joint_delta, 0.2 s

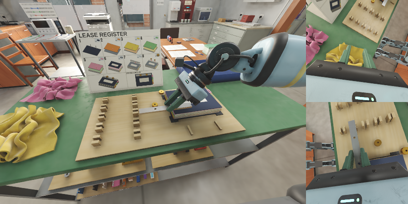R joints 141 48 -100 110 -55 57 -40, 486 -99 93, -4 62 -79, 100 6 -1, 21. L joints 113 74 -40 95 119 -101 -37, 476 397 222, 21 -57 -79, -93 -36 1, 36. Torso joints 282. Base. Head -7 44. Camera 233 -9 366, 71 -8 -70, -11 -99 0

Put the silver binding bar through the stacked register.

R479510520408527565414479 B500500500
